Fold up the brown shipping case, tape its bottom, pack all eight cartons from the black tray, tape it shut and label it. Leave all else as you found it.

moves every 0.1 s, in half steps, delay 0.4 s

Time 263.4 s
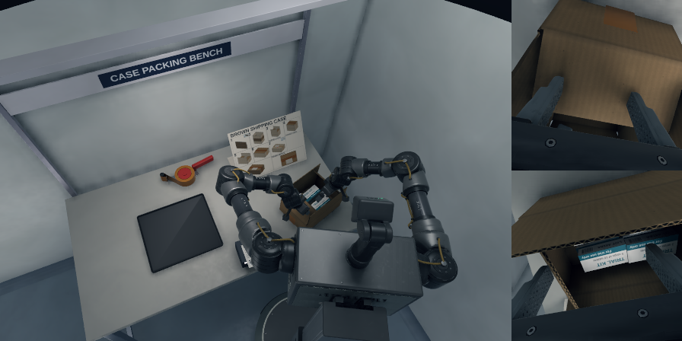C557 R589872459488598517423501436110e645767428 L561878445536588530436500577076e477795431

R490554492 L500516500500500500500
R495536497
hold
R500504500
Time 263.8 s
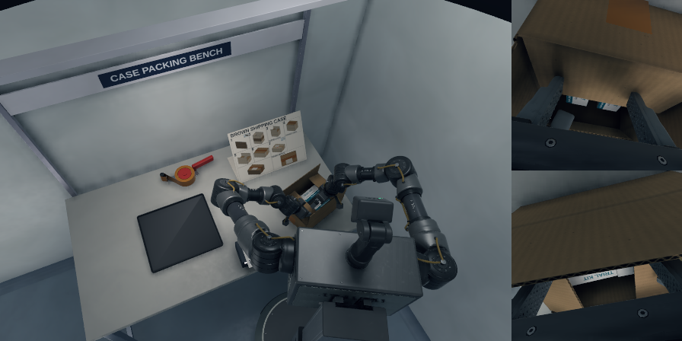C557 R585881455488598517423501436110e640774427 L564886447544582537436500577076e472807424

hold
hold
R500522500
R500538500 L500498498498500500460
R500532500 L494462491490502500460
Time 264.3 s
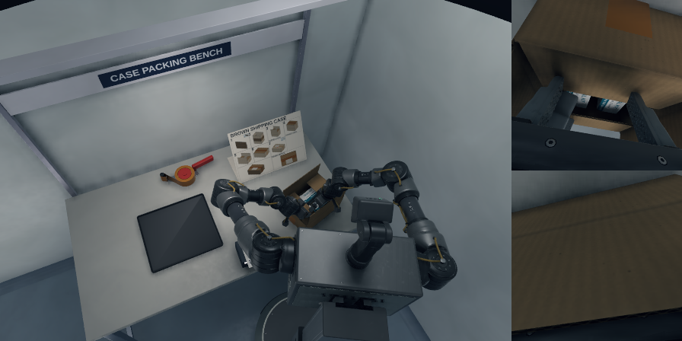C557 R584887454487598516423501436110e639781427 L564887447544582537436500577076e472807423

L486418487484502500460
L480392486480502501500e487406530
L478390487476504502460e491396529
L473402509474504502460
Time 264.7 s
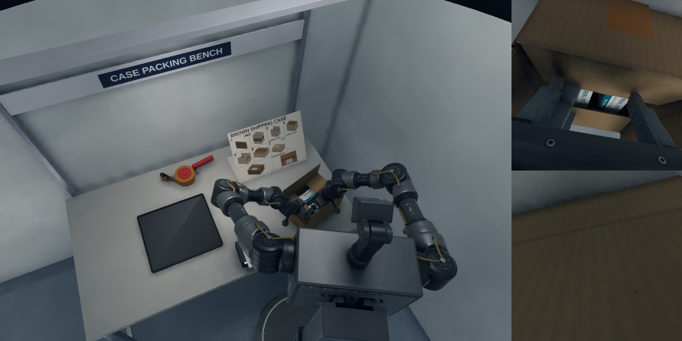C557 R583891454487598516423500436110e638785426 L563884446545583534436502577075e471805424

L465422535472504503468
L463452567472504503500
L463480592474504502500
L465496599476504502500
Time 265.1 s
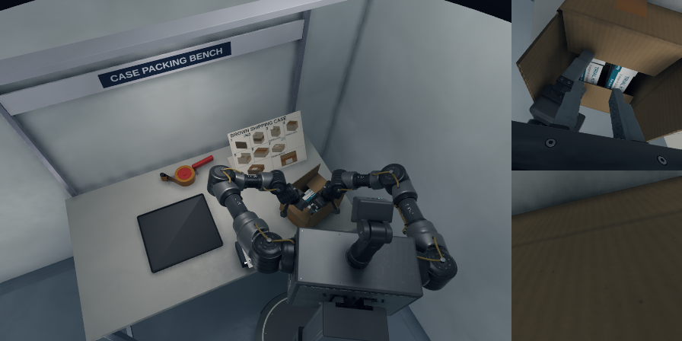C557 R584891454487598516423500436110e638785426 L559863445545587521438514577018e467786429

L465500601478502501500
L467504601478502503500
L471516592478502503500e587478536
L490548552486502501500e572504524
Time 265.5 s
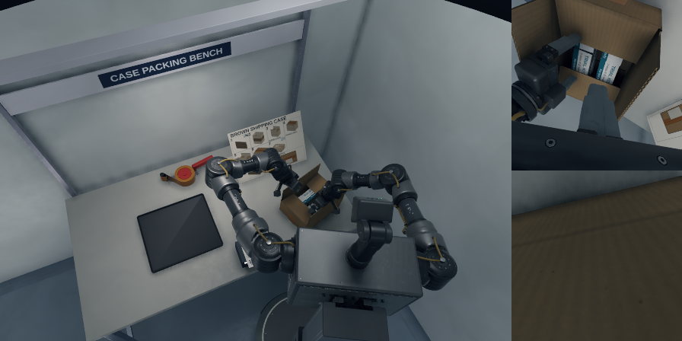C557 R584891454487598516423500436110e638785426 L551857462544590503440527575000e469778431

L514578507e544538510
L533572465
R500506500 L543540448
L546522443
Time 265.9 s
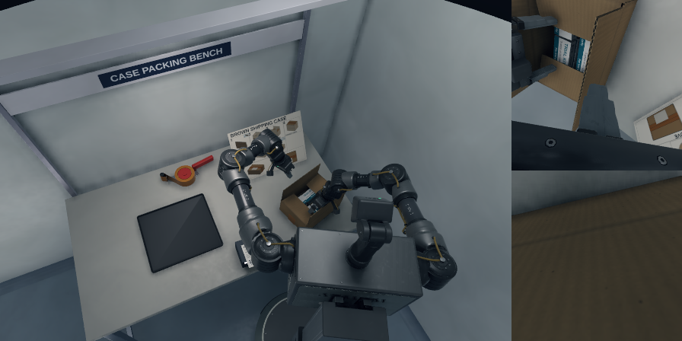C557 R584891454487598516423500436110e638785426 L546859478544589490441537572000e480776436

L546526443
L545542448
L540552455
L531558468
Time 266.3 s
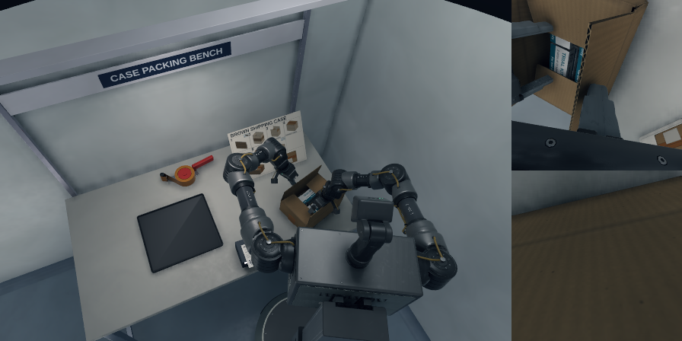C557 R584891454487598516423500436110e638785426 L553870472543590489441537572000e485783437

R500498500500500502460 L522556480498500499500
R501462498503500503460 L512538489
R501422494505500505460e531442509
R505396495508500506460e539422509
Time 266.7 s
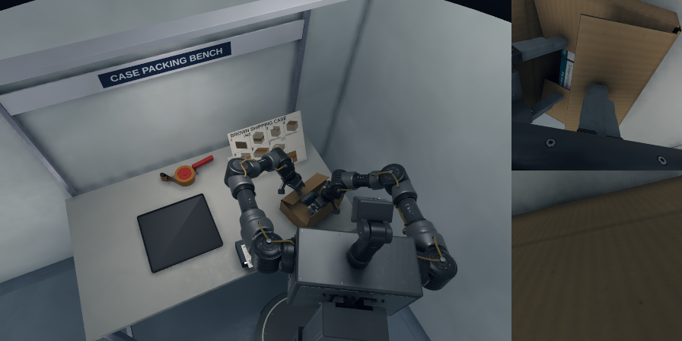C557 R584891454487598516423500436110e638785426 L560878462543590490441537572000e485789436

R506390492508500506460e540420505
R512392489508500506460e547422499 Le502502501
R522402480506500507460e552430495
R547434464506500507460e571450489
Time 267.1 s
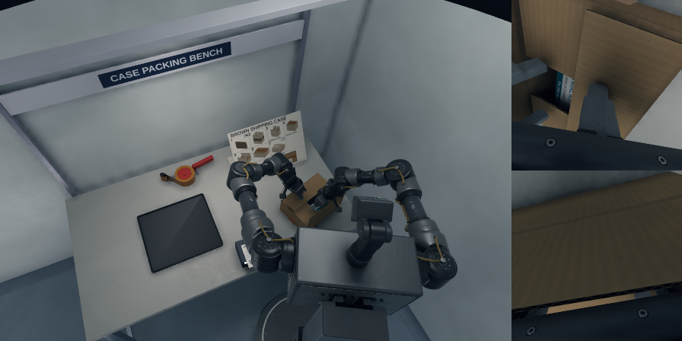C557 R584878453484597519423500436077e644775427 L562884461543590489441537571000e488794435

R568466450508500506467e586474483
R578502448508500506500e588502481
R565526461506500507500
R528558489
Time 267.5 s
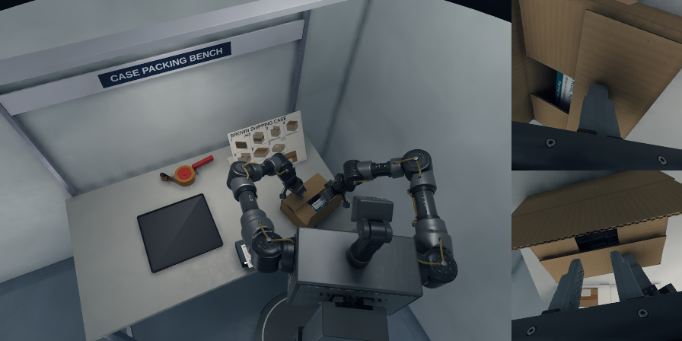C557 R588859449480595525423500436019e655761426 L562884461543589489441538571000e488793435

R491574521
R463558544
R455530552
R453520553e446514513
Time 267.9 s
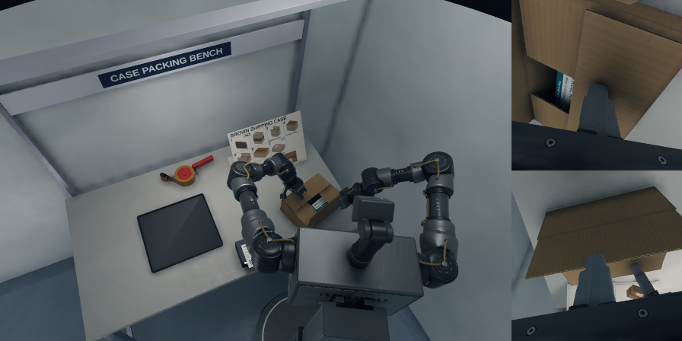C557 R601863441476593529423500436000e670765423 L563884460543590489441537571000e488794435

R457526552
R459542549
R465556543
R479562532
